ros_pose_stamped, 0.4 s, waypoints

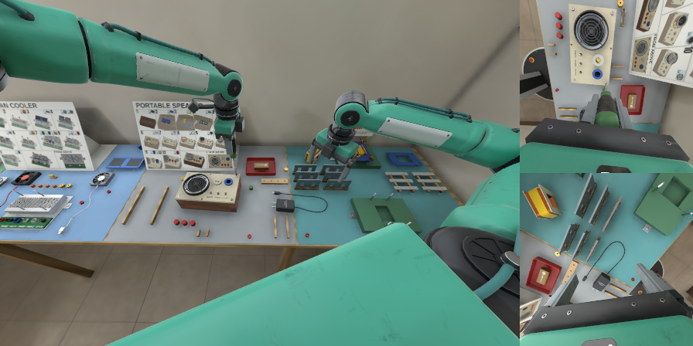R 424 -373 185, 0 0 -100, -94 -34 0, 110. L 584 -93 228, 2 4 -100, 87 -49 0, 29. Base. Head -20 49. Camera 128 -30 611, 62 -23 -75, -34 -94 0
right_pose: {position: {x: 0.4244, y: -0.3733, z: 0.1847}, orientation: {x: -0.819, y: 0.574, z: -0.001, w: 0.002}}
right_gripper: {position: 0.1100}
left_pose: {position: {x: 0.5836, y: -0.0928, z: 0.2281}, orientation: {x: -0.864, y: -0.503, z: -0.017, w: 0.013}}
left_gripper: {position: 0.0288}
base: {forward: 0.0000, left: 0.0000, turn_left: 0.000}
head: {pan: -0.351, tilt: 0.849}

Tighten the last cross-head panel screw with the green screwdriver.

right_pose: {position: {x: 0.4245, y: -0.3734, z: 0.1846}, orientation: {x: -0.819, y: 0.574, z: -0.001, w: 0.002}}
left_pose: {position: {x: 0.5847, y: -0.0945, z: 0.2194}, orientation: {x: -0.949, y: -0.313, z: -0.020, w: 0.010}}
left_gripper: {position: 0.0000}
head: {pan: -0.352, tilt: 0.849}
